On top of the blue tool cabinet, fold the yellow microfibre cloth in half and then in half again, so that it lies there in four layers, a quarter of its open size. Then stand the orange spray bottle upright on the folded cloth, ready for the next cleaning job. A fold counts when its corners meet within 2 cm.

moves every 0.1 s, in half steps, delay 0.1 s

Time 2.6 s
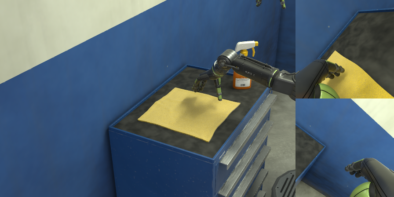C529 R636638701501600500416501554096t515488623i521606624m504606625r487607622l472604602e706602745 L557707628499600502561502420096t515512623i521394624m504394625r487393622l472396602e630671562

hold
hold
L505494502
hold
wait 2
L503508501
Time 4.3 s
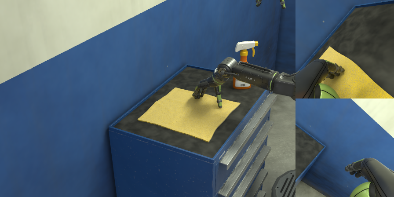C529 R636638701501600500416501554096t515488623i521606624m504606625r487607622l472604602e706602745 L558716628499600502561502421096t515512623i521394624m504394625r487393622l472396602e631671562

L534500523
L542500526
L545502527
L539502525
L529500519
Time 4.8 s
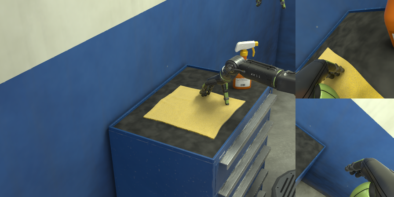C529 R636638701501600500416501554096t515488623i521606624m504606625r487607622l472604602e706602745 L567716634499600501561502421096t515512623i521394624m504393625r487393622l472396602e633668560

L517500512
L509500505t501500500
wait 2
L503500501
L506500504
L512500507
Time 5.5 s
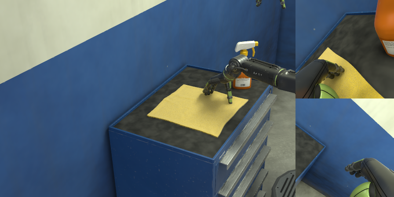C529 R636638701501600500416501554096t515488623i521606624m504606625r487607622l472604602e706602745 L570717636499600502561502421096t515513623i521394624m504393625r487393622l472396602e634667559

L517500507m501501500
L519500506
L516488505
L507470501t501499500
L498452483500502500500t501497501i500502501m500503501r500503500l500502501
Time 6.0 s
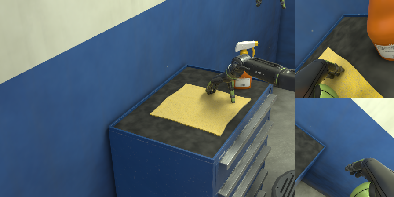C529 R636638701501600500416501554096t515488623i521606624m504606625r487607622l472604602e706602745 L573715638499600501561502421096t515512623i521394624m505394625r487393622l472396602e635666559

L493442459501504502500t500498501m500502500
L490450434501506502500t499494501i500504501m499505500r500505500l500503502
L486470413503510501500i500505501r500505500
L484486403503512501500t500494501i500506500m500505500r500505500l500506503
L483492401503510501500i500505500m500505500r500505500l500503501
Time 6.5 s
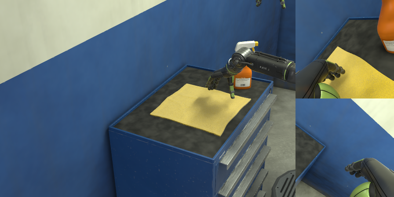C529 R636638701501600500416501554096t515488623i521606624m504606625r487607622l472604602e706602745 L570705622498600503556503417092t515507624i521400626m504399625r488400622l472399604e644657554

L485492401501510502500t500491500i500505500m500510500r500505500l501508503
L484492403501512502500i500505500m500505500r500505500
L484492403501512502500i500511500m500510500r500511500l500509503
L485494401503512501500t500495499i500504500m500505500r500505500
L485494402503512501500t500490500i500510500m500511500r500511500l500508501
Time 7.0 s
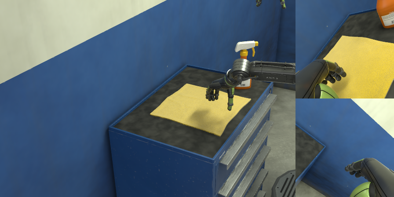C529 R636638701501600500416501554096t515488623i521606624m504606625r487607622l472604602e706602745 L565703598497600505548506412072t515496625i521409626m504409625r488408622l473409608e648655553

L484494403501512502500t500490500i500504500m500502500r500505500l500503500
L485500410501512502500t500498500m500504500l500505500
L488512421500508500500t500497500i500505500m500505500r500505500
L491522440t500497500m500505500l500503500
L495528462497502499500t500499500i500501500m500501500
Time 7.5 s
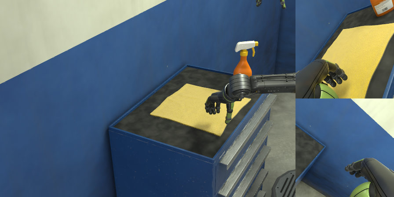C529 R636638701501600500416501554096t515488623i521606624m504606625r487607622l472604602e706602745 L561704573497600509539509408056t515488625i521417626m504418625r488418622l472418609e642661554

L499524480t501484498i500507499m500504499r500501500
Lt500500499i500501500m500501500
Lt500490498i500507499m500504499
Lt499507500i500498500m500499500
Lt500505501
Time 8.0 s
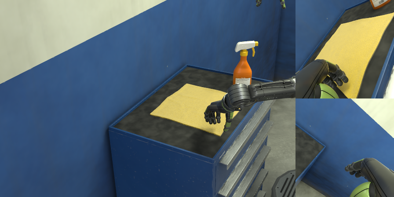C529 R636638701501600500416501554096t515488623i521606624m504606625r487607622l472604602e706602745 L560709567497600508538508408042t515480624i521424625m504422625r488421622l472419609e640663556

L499504507
L493516517501500502500
L492524520
L497526513
L500522504
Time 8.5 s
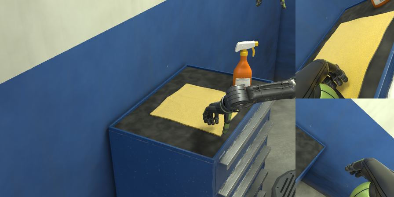C529 R636638701501600500416501554096t515488623i521606624m504606625r487607622l472604602e706602745 L558712570496600508538509408048t515485624i521422625m504422625r488421622l472419609e639664556

L503512501
L503506501
L504502503
L504502503
L503502501
